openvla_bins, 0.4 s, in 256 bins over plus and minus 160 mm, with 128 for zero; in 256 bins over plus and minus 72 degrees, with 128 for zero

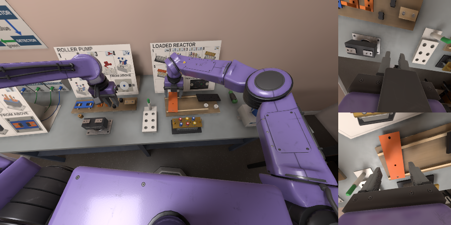R 25 -102 678, 0 52 85, 100 2 -1, 72. L -274 -44 564, 0 52 85, 100 -6 4, 25. Base. Head 5 59. Camera 620, 0 -52 -85

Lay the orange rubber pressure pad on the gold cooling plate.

128 130 131 128 128 127 195 128 128 128 128 128 128 68 128 128 128 128 128
